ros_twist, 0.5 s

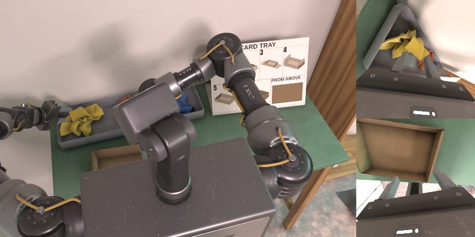R 409 -16 171, 0 5 -100, 27 -96 -5, 90. L 709 303 119, 47 -55 -69, 32 -63 71, 45. Base. Camera -244 54 1203, 59 -14 -79, -25 -97 -2

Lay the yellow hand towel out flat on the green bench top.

right_twist: {linear: {x: 0.000, y: 0.000, z: 0.000}, angular: {x: 0.00, y: 0.00, z: 0.00}}
right_gripper: {position: 0.090}
left_twist: {linear: {x: 0.016, y: 0.004, z: -0.037}, angular: {x: -0.22, y: 0.09, z: 0.05}}
left_gripper: {position: 0.035}
cmd_vel: {linear: {x: 0.000, y: 0.000}, angular: {z: 0.000}}
